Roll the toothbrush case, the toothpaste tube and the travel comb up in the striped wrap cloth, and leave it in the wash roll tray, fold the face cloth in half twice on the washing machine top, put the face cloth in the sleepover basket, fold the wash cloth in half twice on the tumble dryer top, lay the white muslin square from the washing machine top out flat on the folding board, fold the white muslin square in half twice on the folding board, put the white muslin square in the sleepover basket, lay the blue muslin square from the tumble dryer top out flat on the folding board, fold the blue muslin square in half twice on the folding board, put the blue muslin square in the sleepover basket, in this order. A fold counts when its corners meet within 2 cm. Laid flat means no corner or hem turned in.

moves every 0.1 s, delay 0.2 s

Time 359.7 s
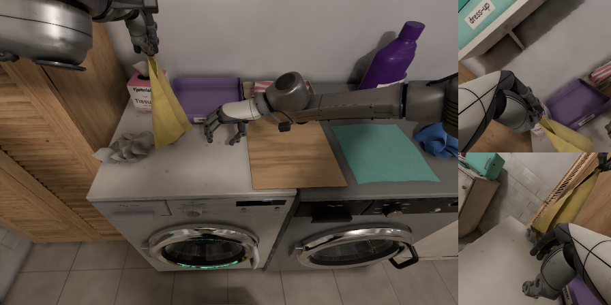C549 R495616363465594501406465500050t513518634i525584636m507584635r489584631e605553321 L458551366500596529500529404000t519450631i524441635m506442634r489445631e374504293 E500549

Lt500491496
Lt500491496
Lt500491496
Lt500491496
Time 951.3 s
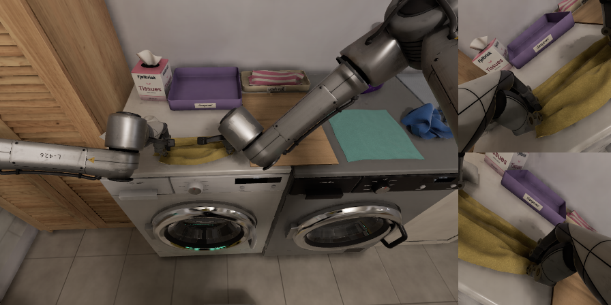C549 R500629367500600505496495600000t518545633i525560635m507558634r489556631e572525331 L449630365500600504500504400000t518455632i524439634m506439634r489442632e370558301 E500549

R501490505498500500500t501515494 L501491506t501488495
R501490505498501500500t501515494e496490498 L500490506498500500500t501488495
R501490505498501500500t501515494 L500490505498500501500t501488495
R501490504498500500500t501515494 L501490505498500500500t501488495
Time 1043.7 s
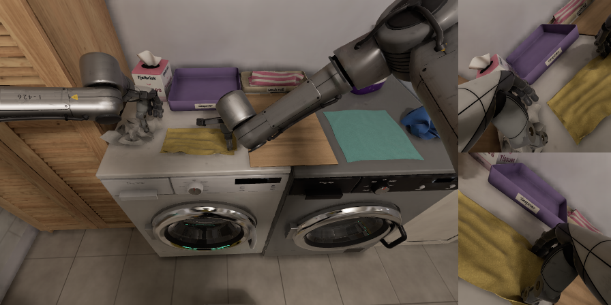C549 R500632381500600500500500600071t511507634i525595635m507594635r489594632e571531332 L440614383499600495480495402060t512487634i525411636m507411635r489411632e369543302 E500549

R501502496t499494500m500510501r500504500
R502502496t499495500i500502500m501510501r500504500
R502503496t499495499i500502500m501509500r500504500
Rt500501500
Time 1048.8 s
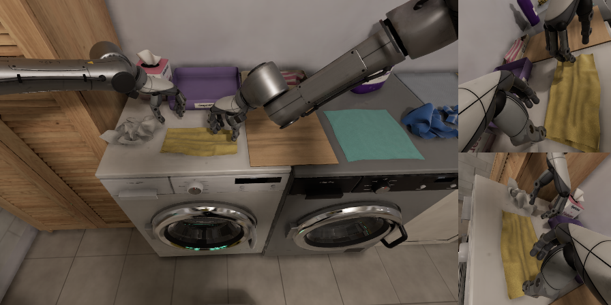C549 R496617371500600501420500560047t513519634i525582635m506583635r489582632e582515326 L454614390499600499418499442044t514478634i525418635m507418635r489418632e379539311 E500549

R484501495500485501500m500499500r500499500 L520503498500516499500t500497500i500503500
R482502495500485501500t500507499i500496500m500497500 L522504498500517499500t499504500i500499500
R480502496500485502500t500501500i500499500m500499500 L523505497501517499500
R479503497501485502500t500502500i500499500m500499500 L523505497500517499500e521514513
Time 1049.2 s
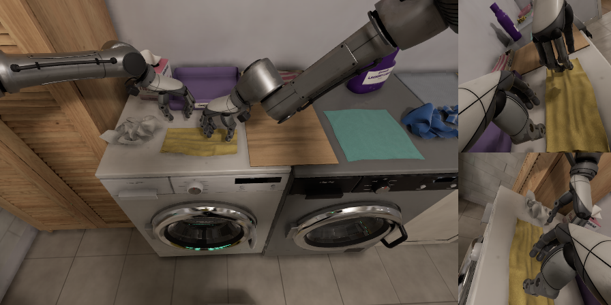C549 R491617369500600500408500540043t514521634i525580635m506581635r489579631e575512327 L460615391500600500407500464037t514474634i525422635m506421635r489421632e384543315 E500549

R479503497501485501500t500498501i500502500m500499500 L523505496500516499500e524513514
R480503497500485501500 L524505497500516499500e526513514
R483508496500487501500 L521511497500514499500
R489518497500491501500 L515520497500511499500
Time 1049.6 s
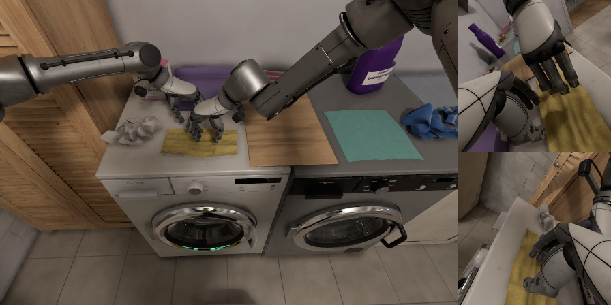C549 R482620368498600501402498519039t514524634i525578635m506579635r489579631e564513328 L470619390502600500401502488040t514477634i525421635m506421635r489421632e392550320 E500549

R494518498500496501500 L509519498500506500500
R498510498 L504510498
L501501498
L500498498501500500500
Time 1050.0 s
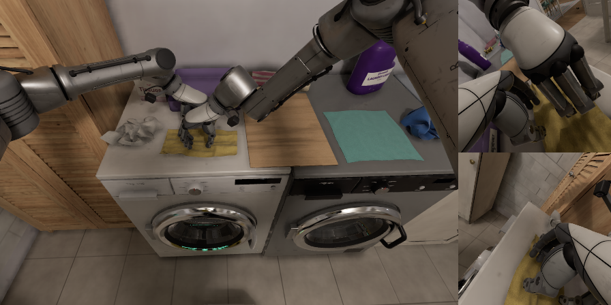C549 R476626367497600500400497505040t514523634i525579635m506579635r489579631e557519330 L476626389503600499400503504040t514477634i525421635m506421635r489421632e400557324 E500549

hold
L501499499
hold
hold
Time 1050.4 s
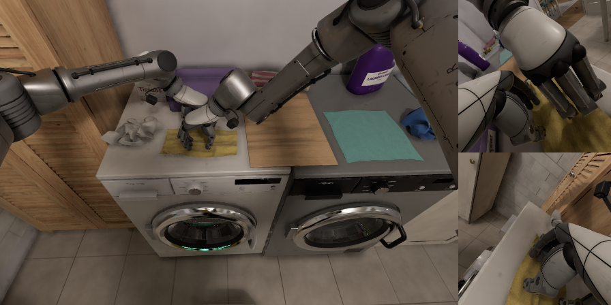C549 R476627367497600500400497505040t514523634i525579635m506579635r489579631e557520331 L476627389503600500400503505040t514477634i525421635m506421635r489421632e400557324 E500549

R501499499
R501499500
hold
R501500499
hold
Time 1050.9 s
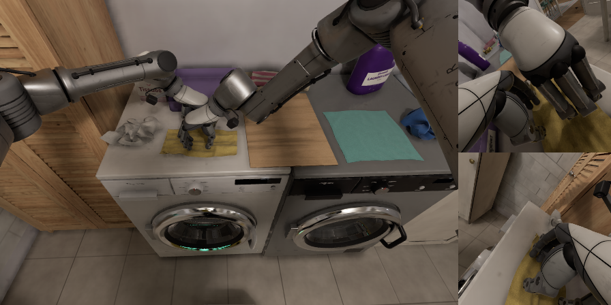C549 R476627368497600500400497505040t514523634i525579635m506579635r489579631e557520330 L476627389503600500400503505040t514477634i525421635m506421635r489421632e400557324 E500549

R501500498 L501500499
R501506499501499500500 L504507498
R500513499 L506514497
R500511499 L505512497
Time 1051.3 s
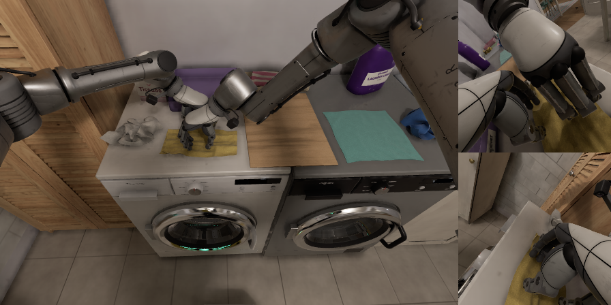C549 R476627368497600500400497505040t514523634i525579635m506579635r489579631e557520330 L476627389503600500400503505040t514477634i525421635m506421635r489421632e400557324 E500549

hold
R501499499
hold
hold
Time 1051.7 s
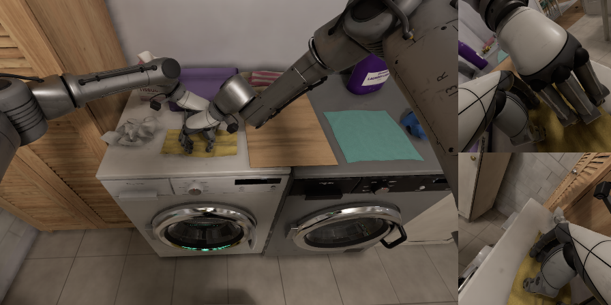C549 R476631368497600501400497504040t514523634i525579635m506579635r489579631e557524331 L478632388503600500400503505040t514477634i525421635m506421635r489421632e401560324 E500549

R501499499
R501500499 L501500499
R501502499 L501502499
R501503499 L500503499
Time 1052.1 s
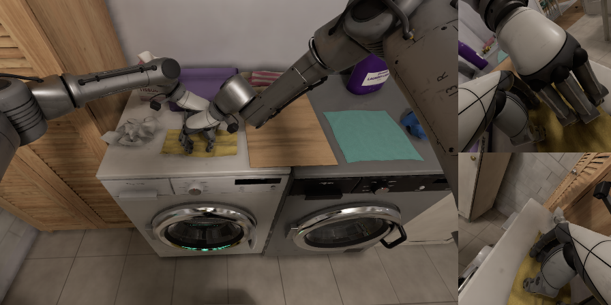C549 R476631368497600501400497504040t514523634i525579635m506579635r489579631e557524331 L478631388503600500400503505040t514477634i525421635m506421635r489421632e401560324 E500549

R501504498 L500504499
R500504498 L501505498
R500504499 L501504498t500500501
R501504499 L500503499499500500500i500501500r500501500
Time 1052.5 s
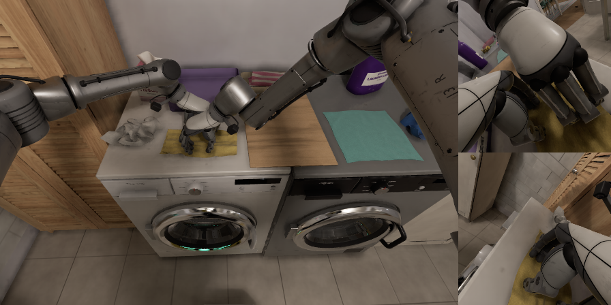C549 R476632368497600501400497504040t514523634i525579635m506579635r489579631e557525332 L478632389503600500400503505040t514477634i525421635m506421635r489421632e401561324 E500549

Lt500495500i500503500m500501500r500504500
R501503499 Lt500493499i500505499m500502500r500506500
Rt500499500 Lt500495499
Lt500497500i500501500r500503500
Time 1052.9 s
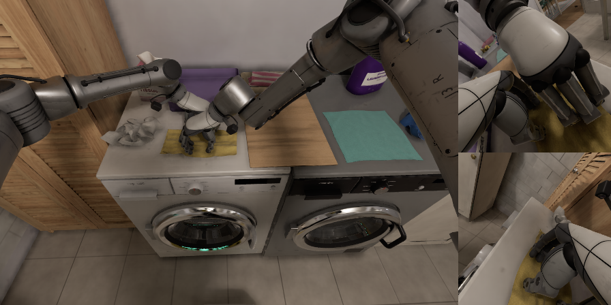C549 R476632368497600501400497504040t514523634i525579635m506579635r489579631e556525332 L478632389502600500400502505038t514476634i525423635m506422635r489424632e402561325 E500549

Lt499500500m500501500
Lr500501500
Lr500501500
Lt500501500
R501503499500500500500 L501503498500500500500
R501503499500500499500 L501503498500500501500t500501501
Rr500499500 L501503498500500502500i500499500
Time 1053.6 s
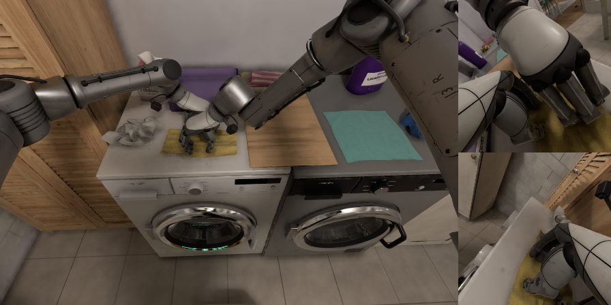C549 R476632368497600501400497504040t514523634i525579635m506579635r489579631e556525332 L478632389502600500400502504033t515474633i525425635m506424635r489428632e402561325 E500549

R501502499t500505500i500498500m500499500r500495500
Rt500507499i500497500m500498500 Lr500501500
Rt500507499i500497500
Rt500504500m500498500r500498500
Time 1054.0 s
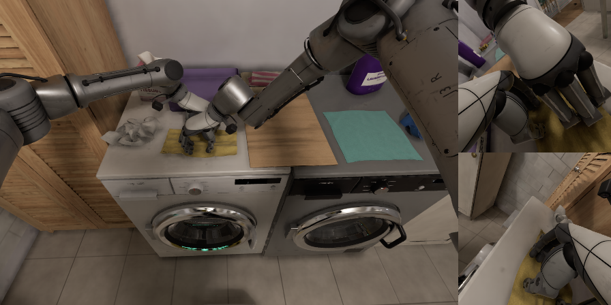C549 R476632368499600501400499504039t514523634i525579635m506579635r489578631e555524332 L478632389500600500400500505033t515474634i525425635m506424635r489428632e402560325 E500549

R500502499t500501500r500498500
R500502499500500500500t499499500r500498500 L500502499
Rr500498500
R501502499
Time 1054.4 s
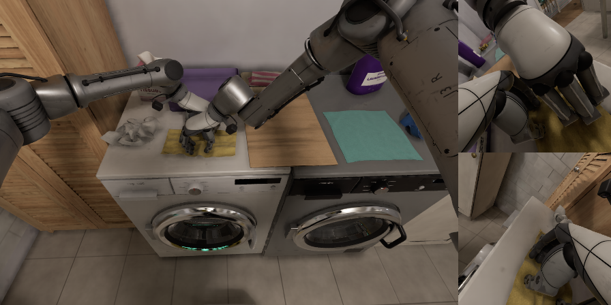C549 R476632368499600501400499504032t515529633i525576635m506576635r489573631e555524332 L478632389500600500400500505033t515474634i525425635m506424635r489429632e402560325 E500549

Rt500499500
Rt500498501
Ri500501500
L501503498
R501503499 L501503498500500501500
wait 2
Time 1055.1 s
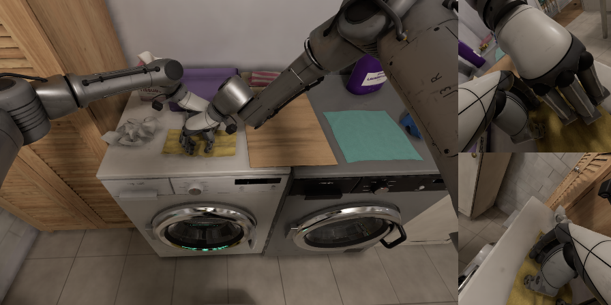C549 R476632368499600501400499504032t515528634i525576635m506576635r489572631e555524332 L478632389500600500400500505033t515474634i525425635m506424635r489429632e402560325 E500549

L500503499
R501502499 Li500500501
hold
hold
Lm500501500r500501500
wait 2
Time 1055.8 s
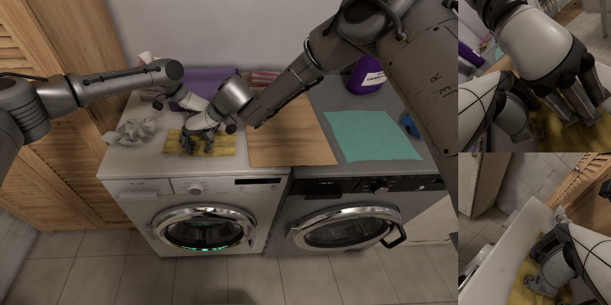C549 R476632368499600501400499504032t515528634i525576635m506576635r489572631e554524332 L478632389500600500400500505033t514474634i524426635m506424635r489430632e403560325 E500549

R501503499500500500500 Lt500499500
R501503499500500498500 L500503499500500500500
hold
R501502499 Li501500500
hold
R501503499 Li500501500
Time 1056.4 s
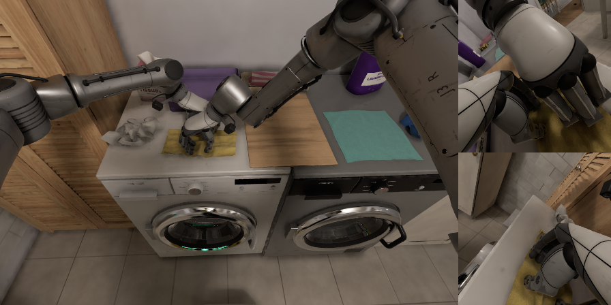C549 R476632368501600501400501504032t515527634i525576635m506576635r489572631e553523332 L478632389500600500400500505033t515474634i524426636m506425635r489430632e403560325 E500549

R501503499 L500503498500500500500
hold
hold
hold
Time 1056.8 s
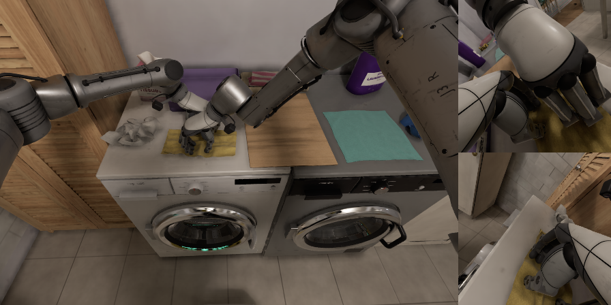C549 R476632368501600501400500504032t515527634i525576635m506575635r489572631e553523332 L478632389500600500400500504032t515474634i525426635m506425635r489430632e402560325 E500549

Rt500503499i500498500m500499500 Lt500496499i500502499m500502500
Rt500507499i500496500m500498500 Lt500495499
Rt501512497i500493499m500496499 L500503499500500499500t501492498i500504499m500503500
R502503499500500501500t501516496i499491498m500495499r500499500 Lt501488497i500506499m500503499
Rt501514496i499491498m500495499r500498500 Lt501484496i499509498m500504499r499501500
Rt500509498m500496500r500497500 L501502499500500499500t500487497m500504499r499502500
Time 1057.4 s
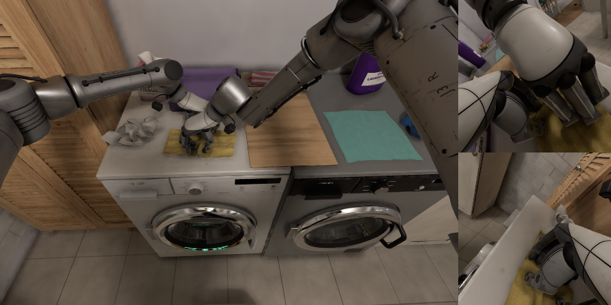C549 R476633368500600501400500504020t516536632i525571634m506572634r489571631e553523332 L478633389501600500400501505023t516468633i525430634m506427635r489430632e402560325 E500549

R502502499500500501500t499505499i500496500m500497500r500497500 Lt500491498i499506499m500504500r500503500
Rt499502500r500497500 L500502498500500499500t499495499m500503500r500503500
Rt499504499i500496500m500498500r500496500 Lt499496499i500504499m500503500r500503500
R501503499t499502500i500497500 L500503499499500499500t499497499m500503500r500503500
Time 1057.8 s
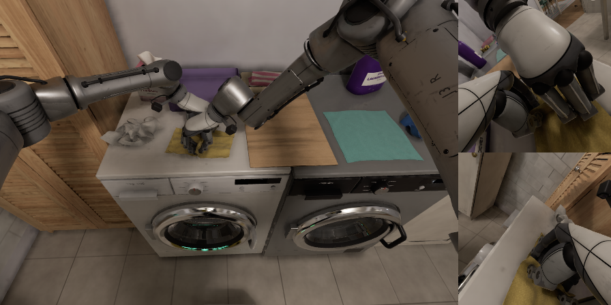C549 R476633368498600501400498504003t518546630i524564633m506567633r489568631e555524332 L478633389502600500400502505003t518455630i524437633m506433633r489433632e402561324 E500549

R501503499500500501500t499505498i500496499m500497500r500497500 Lt499495498i500504499r500503500
Rt499504499r500498500 Lt499496499i500504500
Rt499503500i500498500m500498501r500498500 L500503499500500500500t499497500
Rt499501500i500499500 Lt499498500i500503500m500501501r500501500
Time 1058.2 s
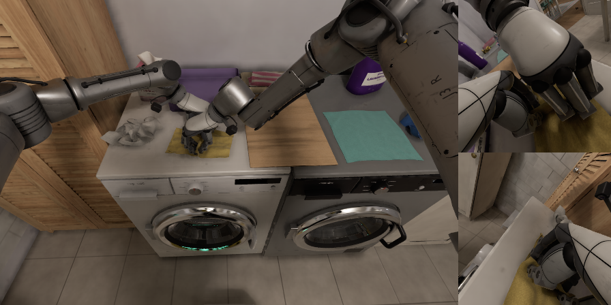C549 R476633368497600501400497504001t518546630i524562633m506565633r489564631e556525332 L478633389504600499400504505002t518454630i524438633m506435633r489437632e402562325 E500549

Rt499500501r500498500 Lt499499500i500502500r500502500
Rt499498501i500500501 Lt499502501i500501500
Rt499496501i500501501m500501501 Lt499504502i500500501m500500501r500502500
Rt498495502i500502501r500499500 Lt499505502i500499501
Rt499501500i500499500m500499500r500499500 Lt499499500i500502500m500501500r500501500
